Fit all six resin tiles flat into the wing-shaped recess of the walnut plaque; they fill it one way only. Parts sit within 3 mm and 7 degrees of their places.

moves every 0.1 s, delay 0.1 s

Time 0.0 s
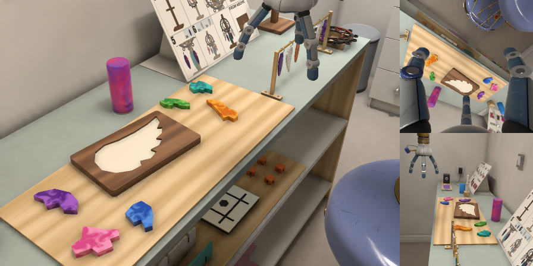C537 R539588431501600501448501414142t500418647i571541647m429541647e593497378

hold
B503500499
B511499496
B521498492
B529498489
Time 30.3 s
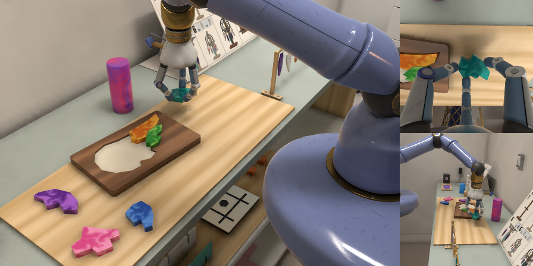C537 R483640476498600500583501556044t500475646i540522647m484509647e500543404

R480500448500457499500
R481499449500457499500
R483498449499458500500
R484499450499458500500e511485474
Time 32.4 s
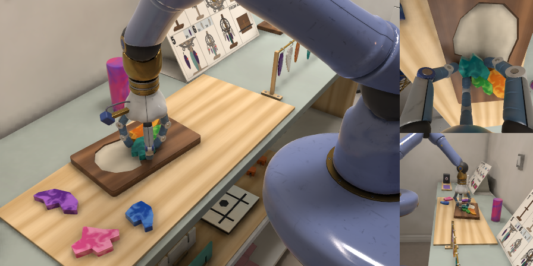C537 R470647434498600500482500598043t500475646i540523647m484509647e506532383

hold
R500499501
R500499501500501500500
R500501501
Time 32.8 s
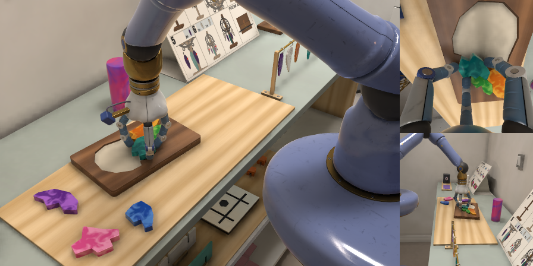C537 R470647434498600500483500598043t500475646i540523647m484509647e506532383

R500503501
hold
hold
hold
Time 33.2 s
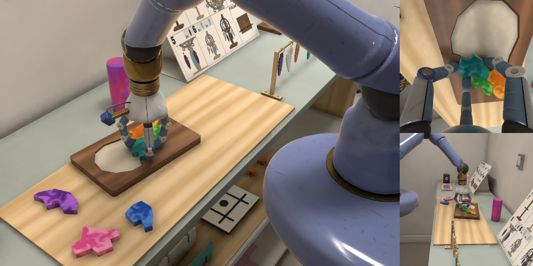C537 R470648435498600500483500599043t500475646i540523647m484509647e506533383

Rt500490500i508505500m492505500
R500500500t500486500i513507500m492505499
Rt500484499i516509498m493504498
Rt500497500i505503499m496502500
Rt500505501i497498500m500500501
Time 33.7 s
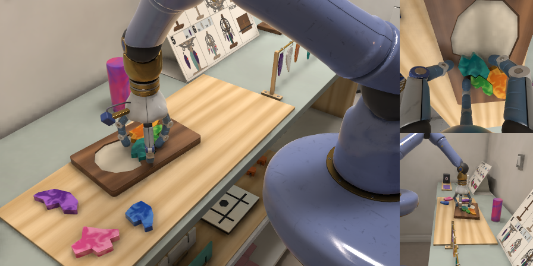C537 R470648435498600500483500599065t500462646i550528647m478513646e506533383

Ri493496500m501499501
Rt500505500
Rm502499500
hold
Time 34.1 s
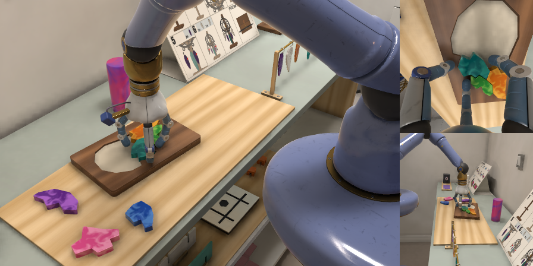C537 R470648435498600500483500599057t500468646i546526646m478513646e506533383

hold
R500488501
R499477500e508491493
R496479489500498500500
R490489475500497499500
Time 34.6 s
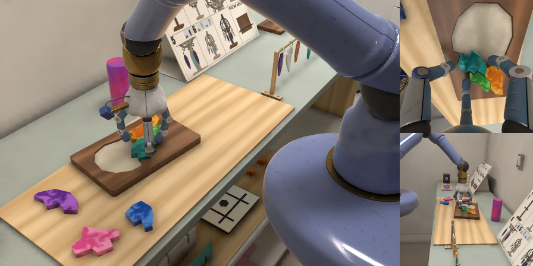C537 R470643435498600500483500599057t500468646i546526646m479512646e507531382

R483495460500495499500
R479497449499494499500
R476496443499493500500e507503469
R476497443500493500500
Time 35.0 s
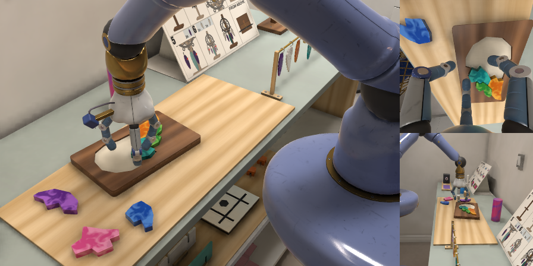C537 R464640419499600500477500597057t500468646i546526646m479512646e510529373

R477500443500493500500
R478502443499492500500
R478500441499492499500
R479499442499493499500e503513475
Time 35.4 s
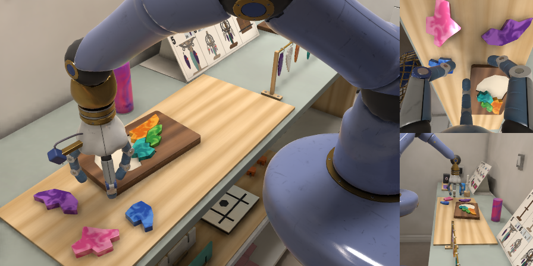C537 R454639395500600500466500594057t500468646i546526646m479512646e513532361

R481506452499495500500
R485515466499496500500
R491517482
R497514493
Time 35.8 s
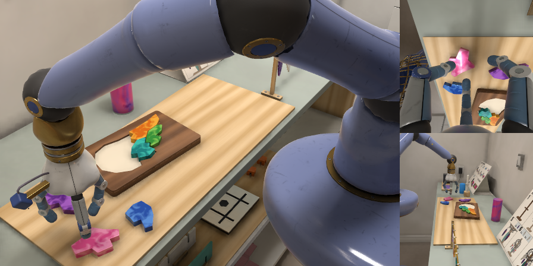C537 R447642375501600499459501591057t500468646i546526646m479512646e512539353

R500508498
hold
hold
R500499501
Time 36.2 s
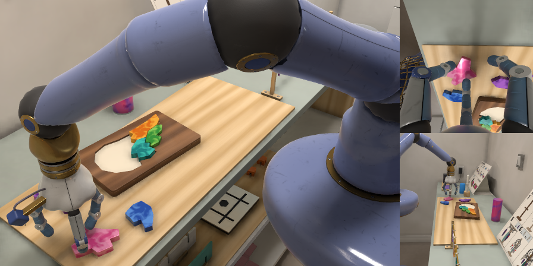C537 R446646373501600499458502591057t500468646i546526646m479512646e511541352

hold
hold
R500499501
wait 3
Rt500498500i486492500m488507500
Ri487493501m487508502
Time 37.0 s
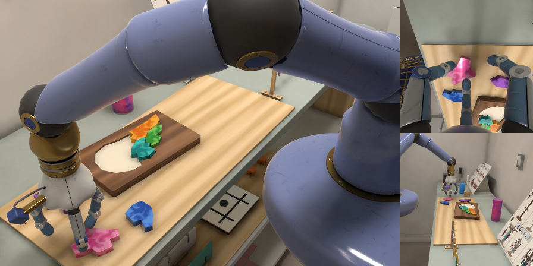C537 R446646373501600498458502591057t500468646i546526646m479512646e511541352

Ri487493500m486508501
Ri488494500m486508500
Ri489494499m487507499
Rm489506499
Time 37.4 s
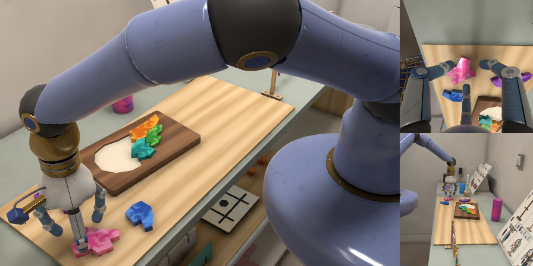C537 R446646373501600499458502591059t500466646i530517647m462522647e511541352

Ri495497500
hold
hold
hold
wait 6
